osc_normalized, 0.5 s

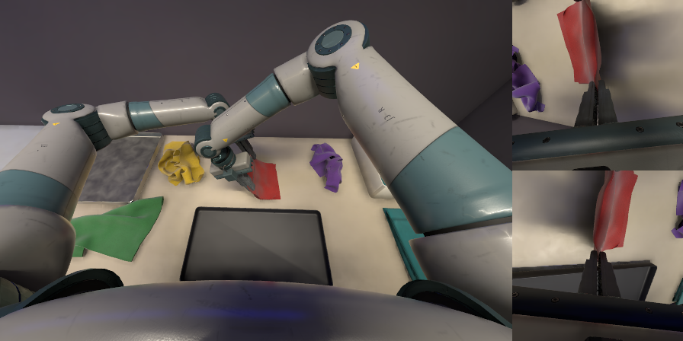R 460 33 88, -1 -41 -91, 0 -91 41, 4. L 606 34 88, 0 -41 -91, 0 91 -41, 4. Base. Camera 128 4 682, 56 2 -83, 3 -100 0

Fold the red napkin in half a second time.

[0.000, 0.362, -0.241, -0.233, 0.002, 0.003, 0.92, -0.002, 0.361, -0.236, -0.228, 0.000, -0.005, 0.91, 0.000, 0.000, 0.000]
